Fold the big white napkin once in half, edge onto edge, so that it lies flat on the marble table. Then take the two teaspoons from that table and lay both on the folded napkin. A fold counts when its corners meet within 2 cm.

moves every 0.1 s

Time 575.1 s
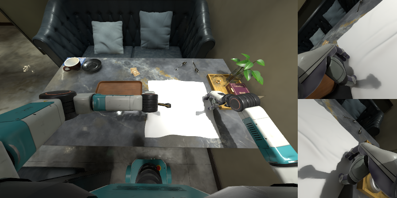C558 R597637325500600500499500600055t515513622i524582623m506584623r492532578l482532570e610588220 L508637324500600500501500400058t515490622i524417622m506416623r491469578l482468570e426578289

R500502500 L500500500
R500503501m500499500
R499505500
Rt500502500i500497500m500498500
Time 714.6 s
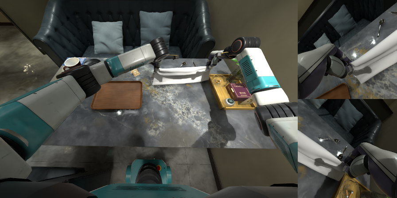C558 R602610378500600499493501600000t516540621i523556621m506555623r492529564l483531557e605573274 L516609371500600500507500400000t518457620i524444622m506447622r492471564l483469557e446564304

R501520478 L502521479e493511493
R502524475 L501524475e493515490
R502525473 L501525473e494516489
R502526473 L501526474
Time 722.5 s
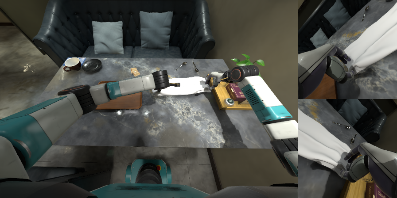C558 R603627354500600497494503600032t514524622i523571623m506571622r492532579l482532570e613581250 L518627345500600498507498400032t515476622i524429623m506429623r492469577l481468570e440577295

R500494499 L500494499503500500500
R500498499
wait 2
Rt501498499i500501500m500501500 Lt500501500
R500499500t501495499i500505500m500505500 Lt500505500i500496500m500496500
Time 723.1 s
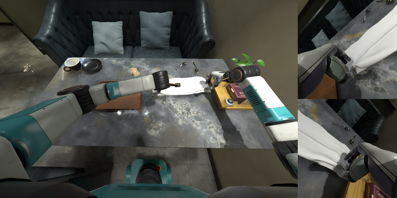C558 R603626354500600499494501600033t515524622i523572623m506572622r492532579l482532570e614581249 L518626344500600500507500400032t515476622i524429623m506429623r492469577l481468570e440577294

Rt500492500i500508500m500508500 Lt500506500i500494500m500494500
Rt500490500i500510500m500510500
Rt500489500i500510500m500511500 L500499499
R500499499t500491500i500508500
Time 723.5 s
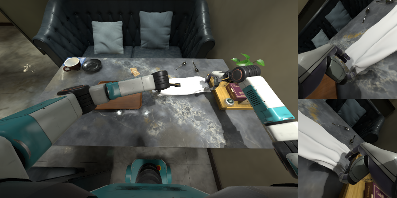C558 R603626354500600499494501600055t515513622i523583623m506583623r492532579l482532570e614581249 L518626344500600500507500400043t515481622i524423623m506423623r492469577l481468570e440577294

Rt500495500 L500500500
L499500501
hold
R501501503 L499501503
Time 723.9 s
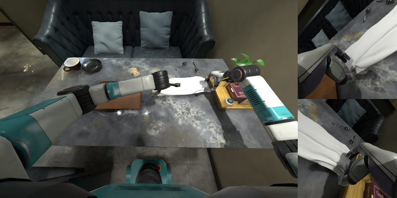C558 R603626354500600499493501600064t515508622i523587623m506587623r492532579l482532570e614581249 L518626345500600500507500400044t515482622i524423623m506423623r492469577l481468570e440577294

R502503508 L500503507
R503506512 L500506511
R503507514 L500508513
R503512510 L500512509e504499502
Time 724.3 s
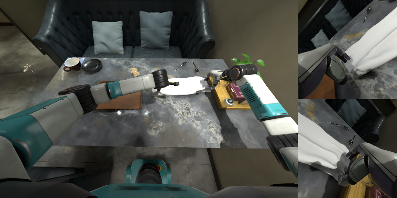C558 R604628359500600499493501600064t515508622i523587623m506587623r492532579l482532570e611581254 L518629349500600499507499400044t515482622i524423623m506423623r492469577l481468570e441577295

R502516505501500500500 L500515504
R500516502 L500515500
R500513500 L500513499
R500509500 L500509499
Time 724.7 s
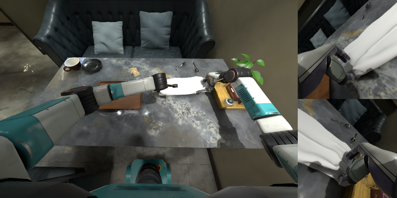C558 R605635360500600499494501600064t515508622i523587623m506587623r492532579l482532570e609583255 L518635350500600500507500400044t515482622i524423623m506423623r492469577l481468570e442578294

R500507499 L500506499
L500503500
hold
R499500500
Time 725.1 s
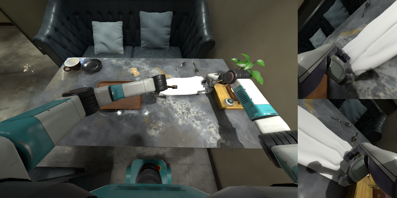C558 R605637360500600499494501600064t515508622i523587623m506587623r492532579l482532570e608584255 L518637350500600499507499400044t515482622i524423623m506423623r492469577l481468570e443579294

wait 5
Rm501500501
hold
hold
hold
R500501500
R500503500 L500502500
R499504500
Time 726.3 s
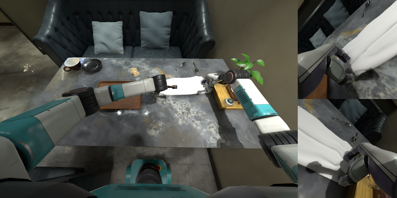C558 R605637361500600500494500600064t515508622i523587623m507586623r492532579l482532570e608584255 L518637350500600500507500400044t515482622i524423623m506423623r492469577l481468570e443579294

hold
R500504499t500498500i500502500m500503500 L500503499t501502500i500498500m500498500
R500504498 L500503498t501504500m500497500
R500504497t500497501i500502500m499505500 L500503497t501503500m500498500
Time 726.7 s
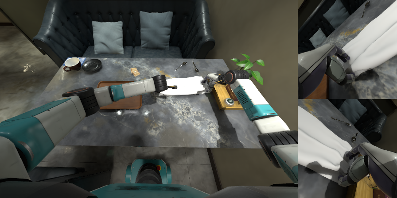C558 R605637360500600500494500600066t515507622i524589623m507588623r492532579l482532570e608584255 L518637350500600500507500400046t515482621i524421623m506421623r492469577l481468570e443579294

R500504497t500496501i500502500m499506500 L500503496t501507500i500496500m500495500
R500504497t500495501m499506500 L500503496t501507501i500497500
R500504496t501494500i500502500m500506500 L500503496t500511500i500495500m500492500
Rt501494500 L500503496
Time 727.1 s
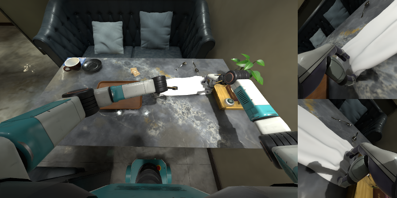C558 R605637360500600500494500600075t515503622i524591622m506594623r492532579l482532570e609584254 L518637348500600500507500400058t515489621i524417623m506416623r492469577l481468570e443580293

R500504497t501494499i500503499m500504499 L500503496t500512500i500494500m500491500
R500504497t501495499m500504499 L500503496t500509500m499492500
R500504497t501495499i500503499m501504499 L500503496t500509500i500495500m499491500
R500503497t501494500i500504499m501504500 L500504496t500509500i500495499m500491500
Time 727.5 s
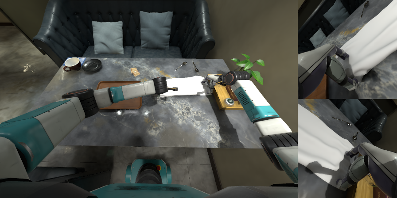C558 R605637359500600500494500600085t515497621i524595622m506598622r492532579l482532570e609584254 L518637347500600500507500400076t515500621i524410623m506407622r492469577l481468570e442580293

R500503497 L499504496m500492500
R500503497t501496500i500503499m500503501 L499503496t501507500i500495499m500492500
R500503497m500503501 L500503496
R500503497t500497500i500503499m500504501 L500504496t501506499i500495498m500494499
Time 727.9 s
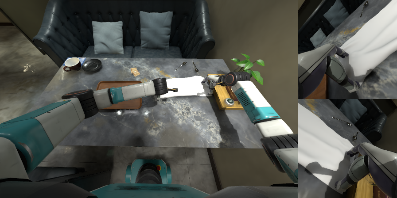C558 R605637358500600500493500600093t516492621i524598621m506602623r492532579l482532570e609584253 L518637346500600500507500400090t515507621i524405622m506399622r492469577l481468570e442580292

R500504497 L500504496i500496499m500495499
R500504497t500497500i500503499m500504500 L500503496t500505500i500495499m500494500
R500504497 L500503496m500495500
R501504497t500497500i500503499m500503500 L500503497t500503500i500496499m500495500
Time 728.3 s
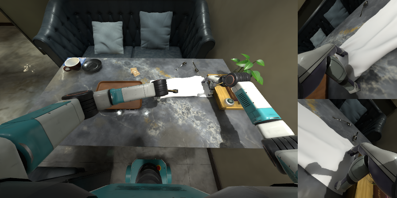C558 R605637357500600500493500600093t515490621i524601620m506606623r492532579l482532570e610584252 L518637344500600500507500400093t515512621i524400620m506393622r492469577l481468570e442581292

R501504497 L500503497t500499500m500496500
Rt500497500 L500503497t500498501m500498501
R500504498t500498500m500501500 Lt500497501m500500501
Rt500498500 Lm500502501
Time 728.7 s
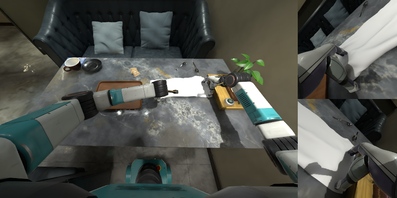C558 R605637357500600500493500600093t515490622i524603619m506607623r492532579l482532570e610584251 L518637344500600501507501400093t515511622i524397619m506389622r492469577l481468570e442581291

Lm500504501
Rm500499500 Lt499498501m500505501
R500502498 L500501499m500506502
R500497498 L500496499498500500500t499497501m500507502
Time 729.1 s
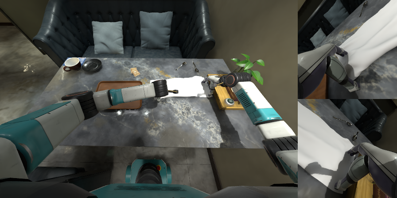C558 R605637356500600500493500600093t515490622i524603619m506606623r492532579l482532570e610584251 L518637343500600500507500400093t515509622i524397619m506392623r492469577l481468570e441581291

R501491499 L500491499
R501484500t500501500m500499500 L500485500t500500499m500505500
R500481500 L500482500499500500500m500500499
R500483500t500502500m500499500 L500482500m500498499
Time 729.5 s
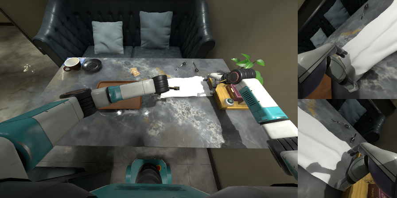C558 R605630356500600500494500600093t515490622i524603619m506605623r492532579l482532570e612582251 L518631343500600498507498400093t515509622i524397619m506397623r492469577l481468570e441580292

R500486501 L500486500t500501500
R500492500 L500493500
hold
L500499499
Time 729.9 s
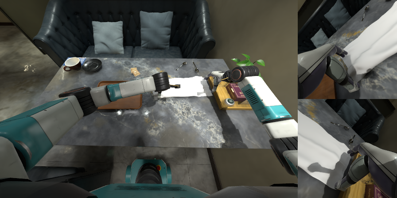C558 R605628356500600499494501600093t515491622i524603619m506605623r492532579l482532570e613581251 L518628343500600498507498400093t515510622i524397619m506396623r492469577l481468570e441579293

R500500500
R500500500
Rt500501500m500498500 Lt500499500i500501500m500501500
Rt500504500i500497501m500495500 Lt500495500i500504501m500504500
Rt500508500i500493502m500492500 Lt500492500i500507502m500508500
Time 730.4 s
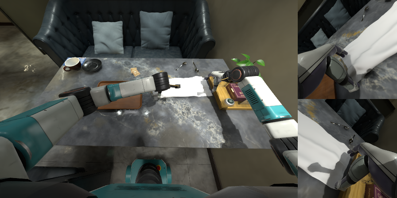C558 R605628356500600499494501600093t515492622i524603619m506603623r492532579l482532570e613581251 L518628343500600498507498400093t515508622i524399620m506397623r492469577l481468570e441579293

Rt500510500i500491503m500494500 Lt500490500i500508502m500510500
Rt500504500i500493502m500495500 Lt500490500m500510500
Rt500504500i500499500m500496500 Lt500495500i500506502m500505500
Ri500499500 Lt500499500i500505501m500501500
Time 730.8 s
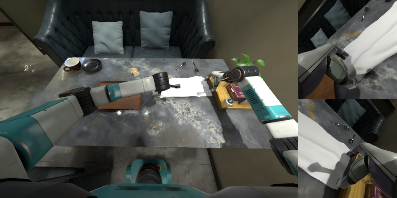C558 R605628356500600499494501600080t515500622i524594622m506595623r492532579l482532570e613581251 L518628343500600498507498400074t515497622i524407622m506408623r492469577l481468570e441579293

Rt500507500i500497500m500496500r500499499 Lt501490500i499509501m500505500r500500498l501500499
Rt500499500i500501500m500499500r500500499 Lt500499500i500501500m500502500r499500500l501500500
R499502498t500499500i500499500 L497500503i500498500m500501500
R498506495 L494501507t500503500
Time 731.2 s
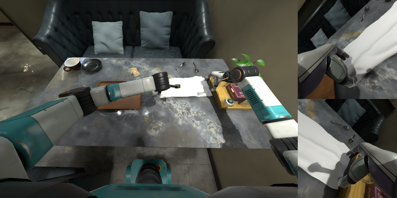C558 R605628356500600499494501600076t515502622i524594622m506593623r492532578l482532570e613581250 L518628344500600498507498400068t515494622i524411623m506411623r491469577l482468570e440579293

R498511495i500499500 L494507508t500501500
R499515497 L495515506e498501499
R500515499 L497517503e499502498
R500512500 L499514501501500500500e500503497
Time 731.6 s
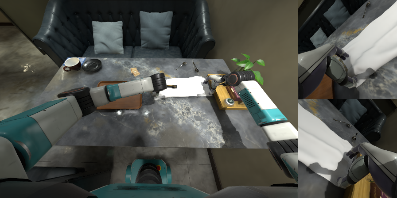C558 R604634354500600499493501600076t515502622i524593622m506593623r492532578l482532570e611583249 L516633347500600498507498400069t515495622i524410623m506410623r491469578l481468570e440579293

R500509499 L500511499
R500506499 L500507499
R500503500 L500503500
hold
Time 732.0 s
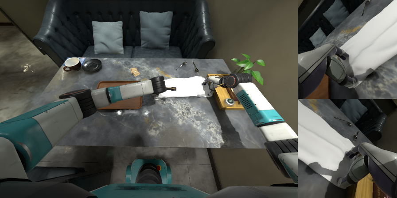C558 R605637355500600500494500600076t515502622i524593622m506593623r492532578l482532570e611584249 L516637347500600499507499400069t515495622i524410623m506410623r491469578l481468570e440580292

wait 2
L500501499
R500502500t500501500 L500503499
R500503500 L500504500m501500500
hold
R500503499i500501500m500502501 L500504499t500503500i500498500m501497500
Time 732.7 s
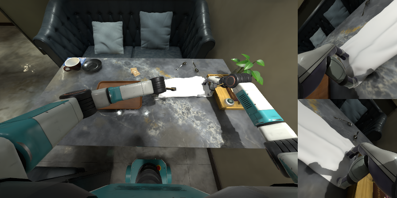C558 R605637355500600500494500600076t515501622i524593622m506593623r492532578l482532570e611584250 L516637347500600499507499400070t515495622i524410623m506410623r491469578l481468570e440580292

R500504498t500499500i500502500m500503501 L500504498m500496500
R500504497t500500499i500501500m500502501 L500504497t500503500i500498500m500496500
R500503497t500497500i500502500m500505500 L500504496t500505500i500497499m500494500
R500503497t500496500i500503499m500505500 L500504496
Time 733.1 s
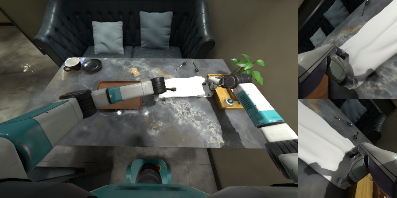C558 R605637354500600500494500600079t515501622i524595622m506595623r492532578l482532570e611584249 L516637346500600499507499400076t515498622i524407622m506406622r491469578l481468570e440580292

R500504497t500494500i500503499m501506499 L499504496t501507500i500496499m500493500
R500504497 L499504496t501505500i500498500m500496501
R500504496t501492500i500503499m500507499 L499503497t501507499i500496499m500493500
R500504496m500505500 L499504496m500494500
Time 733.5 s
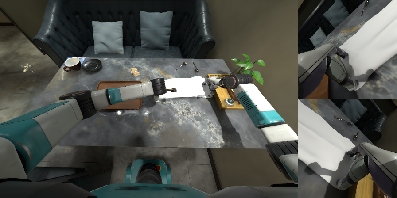C558 R605637353500600500494500600087t515497622i524598621m507600623r492532578l482532570e611584248 L516637345500600499507499400086t515503622i524404621m507402623r491469578l481468570e440581291

R501504495t501491500i500503499m500507500 L500504496t500507500i500495499m500491500
R500504496m500505500 L500503497t500501500i500497499m500495500
Rt501491499i500503499m500506500 Lt500502501i500496499m500494500
L499503498i500497499
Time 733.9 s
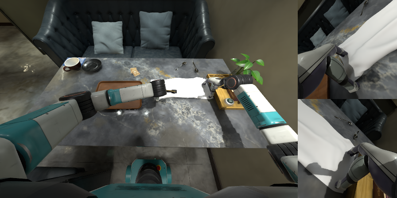C558 R605637353500600500493500600093t515492623i524601620m507605623r492532578l482532570e612584247 L516637344500600500507500400093t515509622i524399620m507393622r491469578l481468570e440581291

Rt501493498m500504499 Lm499498500
Lm499501501
Rm499501500 Lm499502501
R500503498t500500499m499500500 Lm499503501
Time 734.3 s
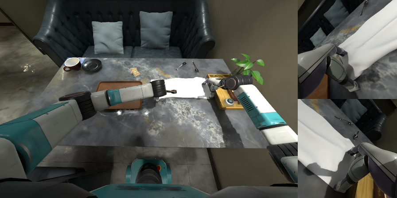C558 R605637352500600500493500600093t516486621i524603619m506608622r492532578l482532570e611584247 L516637343500600500507500400093t515510622i524397619m507391623r491469578l481468570e440581291

Rt500501500 Lm499504501
Rt500502501m500498501 Lt500499499m499505500
R501500499498500500500t500503501 L500501499m499506500
R501495499m500497501 L500496499t499499499
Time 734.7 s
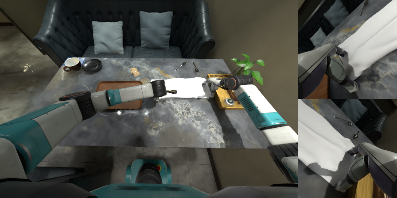C558 R605637352500600499493501600093t515488621i524603619m506608623r492532578l482532570e612584247 L516637343500600500507500400093t515509622i524397619m506394622r491469578l481468570e440581291

R500490499t500503501m500496501 L500490500m500505501
R500484500 L499484501t500501501
R500480500m500499500 L500480500t500501501m501499501
R500479500 L500479500m501498500
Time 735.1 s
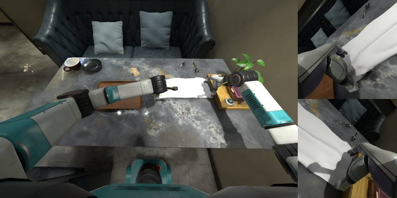C558 R605630352500600499493501600093t515490622i524603619m506605623r492532578l482532570e614582247 L516630343500600499507499400093t515510622i524397619m506396623r491469578l481468570e439580292

R500481500 L500481500m500498500
R500489500 L500489500
hold
hold
hold
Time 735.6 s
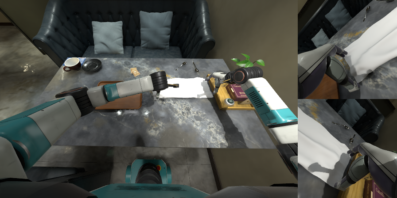C558 R605626352500600499493501600093t515490622i524603619m506605623r492532578l482532570e615580247 L516626343500600499507499400093t515510622i524397619m506395623r491469578l481468570e438578293

R500493501501504500500t500503500i500498501m500498500 L500495499501500500500t500498500i500502501m500502500
R500486502502508500500t500506500i500495502m500494500 L499489500502499500500t500494500i500505502m500506500
R499480505502511499500t499509500i500492503m500491500 L496482501502498500500t500491500i500508503m500509500e495493505
R498476511502513499500t499510500i500490503m500490500 L491475501503498500500t500490500i500510503m500511500e491490507
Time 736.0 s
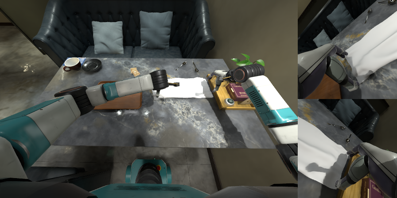C558 R605621353500600501504499600087t515496622i524598621m506599623r492532578l482532570e614581247 L515622343500600501508501400087t515504622i524402621m506401623r491469578l481468570e437577294

R497475520503514499500t500510500i500490502m500489500 L482470504503498500500t500490500i500510502m500511500e484488505
R497476527503515499500t500510500i500489501m500489500 L472468507503498501500t500489500i500511501m500511500
R496480532503515499500t500510500i500489501m500489500 L462471509503498501500t500490500i500511501m500511500
R496484534503514498500t500508500i500489500m500489500 L455476510503498500500t500492500i500511500m500511500
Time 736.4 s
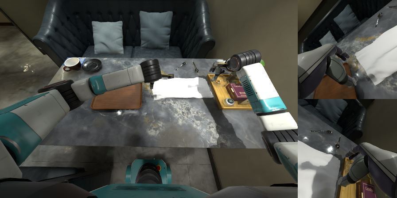C558 R604611364502600505526495596061t515508622i524584623m506585623r492532578l482532570e608582259 L504608346499600506511506401060t515491622i524416623m506415623r491469578l481468570e427571295

R495487535503514498500t500506500i500491500m500493500 L452478511503498500500t500494500i500504500m500507500e460483492
R495487535504514499500t500506500i500499500m500495500 L453478512503498501500t500494500i500502500m500505500
R496489532504514499500t500506500i500499500m500496500 L457480511503498501500t500494500i500503500m500504500
R497490528503514498500t500501499i500495500m500495499 L462483509503498500500t500500499i499504500m500504499
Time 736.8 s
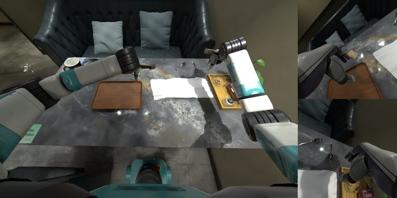C558 R602605379505600509546490588046t515517623i524578623m506577623r492532578l482532570e598581274 L484599351498599511514511402045t515483623i524422623m506423623r491469578l481468570e411565290

R497492523503512498500t501516496i499487498m500488497r500499496l501500498 L469487507t501484496i499513499m500512497r500501497l501500498
R498494517503509499500t500499500i500499500m501500500r500499500l500500501 L476490505502499501500t500501500i500501500m501500500r500500501l501499501
R499497509501505499500t500499501l500500501 L488494503t500501501m500497501r500500501
Rt499495501m500506501r500500501 L497498500t500505501
